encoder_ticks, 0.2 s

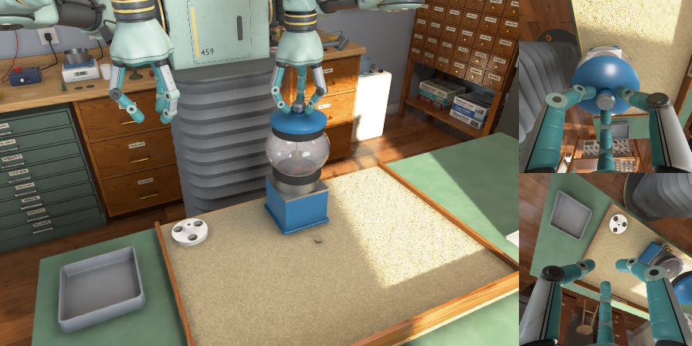R joints 110 41 -90 95 -119 128 98, 498 -223 1137, 0 0 -100, -5 100 0, 36, tips 0 -26 147, 22 13 147, -22 13 147. L joints 102 23 -84 103 -118 121 69, 455 65 1084, 0 0 -100, 88 48 0, 34, tips 0 26 147, 22 -12 146, -22 -12 146. Torso joints 381. Base. Camera 1120 -246 1393, -80 26 -55, 33 94 -3
3305,2510,1029,3130,697,3502,3160,36,0,-26,147,22,13,147,-22,13,147,3209,2310,1089,3221,702,3421,2829,34,0,26,147,22,-12,146,-22,-12,146,381,0,0,2048

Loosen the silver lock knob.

3305,2510,1029,3130,697,3502,3160,36,0,-26,147,23,13,147,-23,13,147,3242,2313,1043,3222,756,3361,2443,35,0,25,146,21,-12,146,-22,-12,146,381,0,0,2048
